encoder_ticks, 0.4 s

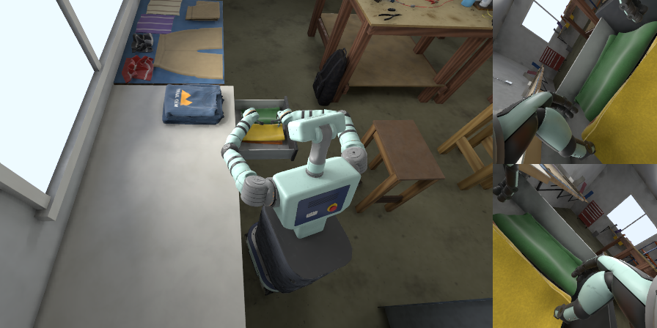R joints 86 47 -80 88 62 -86 118, 661 -158 746, 9 -3 -100, 94 -33 9, 54, tips 13 6 105, 18 72 106, 3 73 105. L joints 81 22 -55 58 50 -66 52, 727 38 745, 14 13 -98, -94 34 -9, 54, tips 13 -6 104, 18 -73 105, 3 -73 105. Torso joints 135. Base. Camera -257 466 1932, 48 -23 -85, -34 -94 6
3025,2583,1139,3054,2754,1069,3390,54,13,6,105,18,72,106,3,73,105,2964,2304,1420,2707,2618,1292,2636,54,13,-6,104,18,-73,105,3,-73,105,135,0,0,2048

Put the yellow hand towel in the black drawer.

3065,2614,1157,3098,2835,1020,3386,54,13,6,105,18,72,106,4,74,105,2984,2331,1454,2764,2687,1202,2653,54,13,-6,104,18,-73,105,3,-72,105,135,0,0,2048
